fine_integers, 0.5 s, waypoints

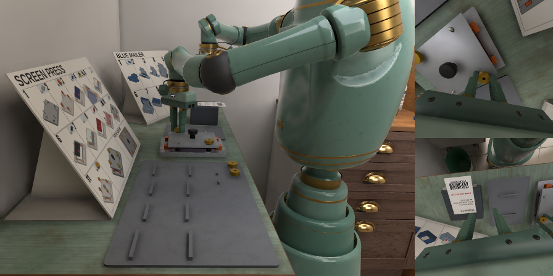R 361 -299 162, 0 0 -100, -13 99 0, 40. L 461 -75 54, 0 0 -100, 74 -67 0, 25. Base. Camera 429 877 334, -6 -95 -31, -100 5 5
36084,-29927,16179,2114,-31310,18,4009,46081,-7484,5407,-28683,-12718,15,2454,0,0,0

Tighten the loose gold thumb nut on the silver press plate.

36061,-29895,16190,2115,-31313,28,4009,46207,-7446,5454,-31200,3543,66,2226,7,-3,-4
